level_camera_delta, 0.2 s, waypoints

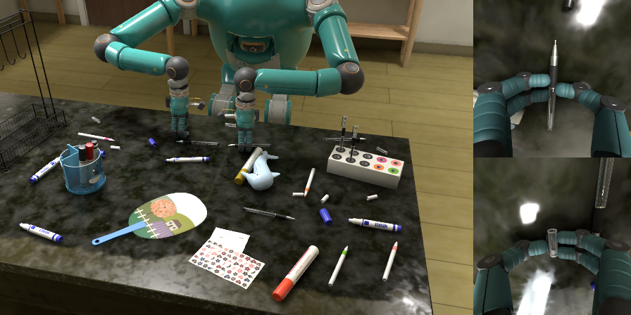R -177 828 1337, 0 100 -1, -15 0 -99, 10, tips 0 -14 128, 12 13 130, -12 13 130. L 27 829 1261, -1 100 0, -1 0 100, 5, tips 0 12 128, 12 -10 129, -12 -10 129. Base. Camera 1277, 0 57 82, 100 0 0

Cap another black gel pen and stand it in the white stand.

R500502501501500500490t500503499i500497499m500497499 L500503501500500500495t500487492i500511494m500511495 B500500500
